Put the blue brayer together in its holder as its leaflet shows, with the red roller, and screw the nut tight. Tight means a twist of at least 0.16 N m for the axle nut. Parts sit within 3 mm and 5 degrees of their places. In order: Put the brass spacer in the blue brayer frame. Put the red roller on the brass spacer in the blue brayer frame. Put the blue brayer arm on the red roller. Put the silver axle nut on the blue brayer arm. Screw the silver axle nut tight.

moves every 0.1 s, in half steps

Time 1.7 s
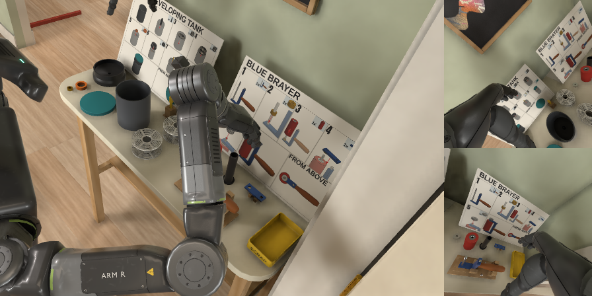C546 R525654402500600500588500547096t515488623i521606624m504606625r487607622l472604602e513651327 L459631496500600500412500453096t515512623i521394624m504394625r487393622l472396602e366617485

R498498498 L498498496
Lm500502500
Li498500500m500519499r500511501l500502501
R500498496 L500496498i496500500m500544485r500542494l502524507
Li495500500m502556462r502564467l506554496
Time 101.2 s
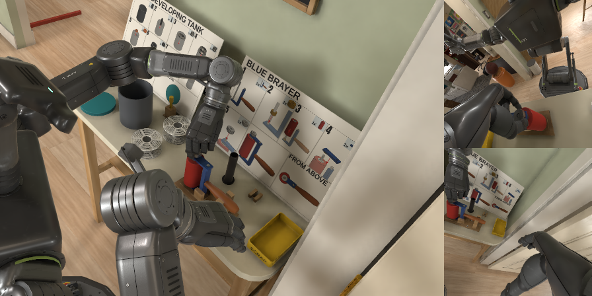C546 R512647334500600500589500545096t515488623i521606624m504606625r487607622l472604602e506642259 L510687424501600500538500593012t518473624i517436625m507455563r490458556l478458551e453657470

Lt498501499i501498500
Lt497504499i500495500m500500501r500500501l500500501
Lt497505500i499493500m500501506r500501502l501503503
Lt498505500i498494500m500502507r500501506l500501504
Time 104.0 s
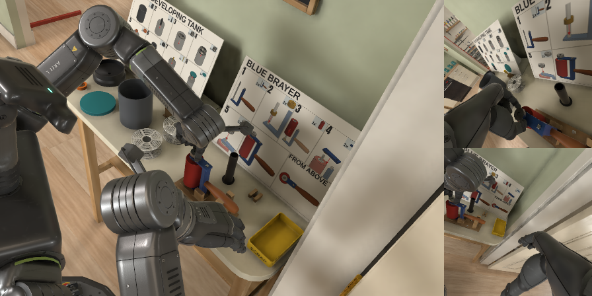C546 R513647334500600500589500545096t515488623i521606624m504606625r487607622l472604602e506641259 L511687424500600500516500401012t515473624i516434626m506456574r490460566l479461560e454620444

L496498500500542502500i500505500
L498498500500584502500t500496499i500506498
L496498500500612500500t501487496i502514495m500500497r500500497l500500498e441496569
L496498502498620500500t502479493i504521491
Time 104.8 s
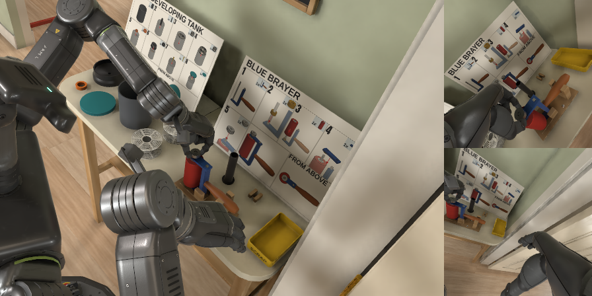C546 R513647334500600500589500545096t515488623i521606624m504606625r487607622l472604602e506641259 L511687423499600501407499465010t515471624i517437625m506456569r490460561l479460555e434626469

L498496500498616500500m500500497r500500497l500500498
L498498500498608498500m500500497l500500498e464568554
L498498500498602498500m500500497r500499497l500500498
L498496500498600500500
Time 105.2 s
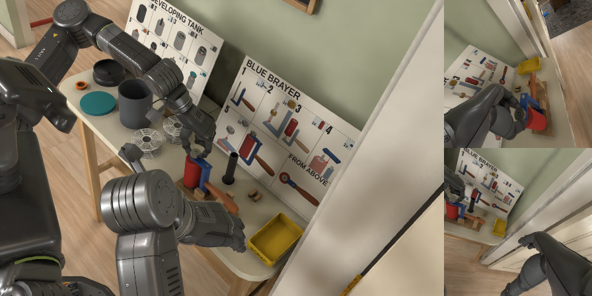C546 R512647334500600500589500545096t515488623i521606624m504606625r487607622l472604602e506642259 L511687423500600501406499535010t515471624i517437625m506456565r490459558l479460553e427638480

L498496502498598500500t502479493m500499497l500499498
L498496502498604500500
L498496502498608500500r499499499
L498496500500614500500
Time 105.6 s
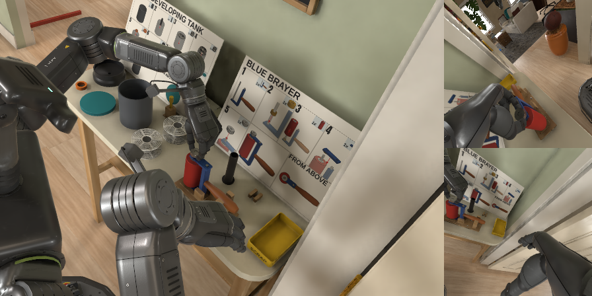C546 R513647334500600500589500545096t515488623i521606624m504606625r487607622l472604602e506642259 L511687424499600500450499587010t515471624i517437625m506455563r490459557l478459551e433651482

L498496498500620500500e584530460
L498496498500622500500t503479493r500498499l500499500
L498496498500622500500t503481494i502518494r500499499
L498498498500590500500t501491498i500508498
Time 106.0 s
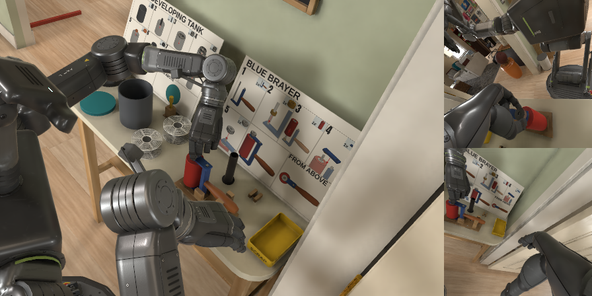C546 R513647334500600500589500545096t515488623i521606624m504606625r487607622l472604602e506641259 L511687423500600500527500596010t516471624i517437625m506455563r490457556l478458551e449656473

L498498500500548500500t499500500i500499500r500501500l500501500
L498496502t498501500
L498494502t498501500i501499500
L498488502t499502500i501499500e500486496
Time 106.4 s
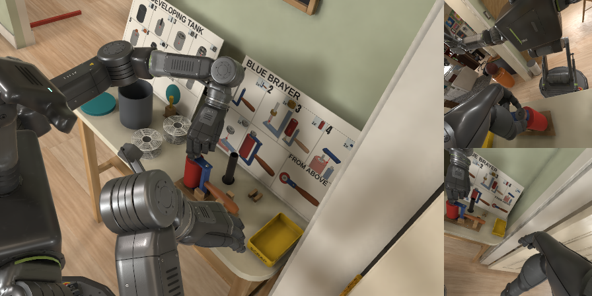C546 R512647334500600500589500545096t515488623i521606624m504606625r487607622l472604602e506641259 L511686423500600499538501593014t515473624i517434625m506455563r490458556l478459551e454657469

L498480502t499504500i500497500
L496472502t500510500i499489500m500501505r500501502l500500503
L496470500t500510500i499488500m500501506r500501506l501501503
L496478500t500507500i499492500m500500506r500501505l501501506
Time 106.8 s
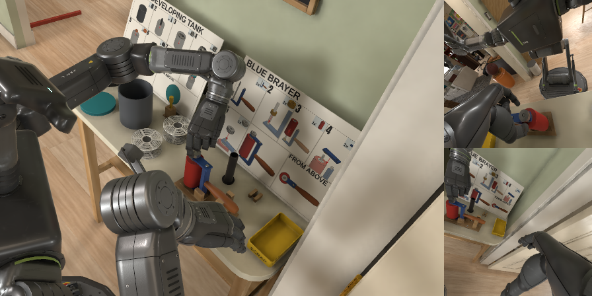C546 R513647334500600500589500545096t515488623i521606624m504606625r487607622l472604602e506641259 L511682423500600500538500593028t515482624i516423625m506456567r490459560l478460554e454654468

L498488500i499497500m500500506
Lm500500505r500500502l500501504
Lm500501504r500500502l501501503
Lr500500502l500500502
Lm500500501r500500502
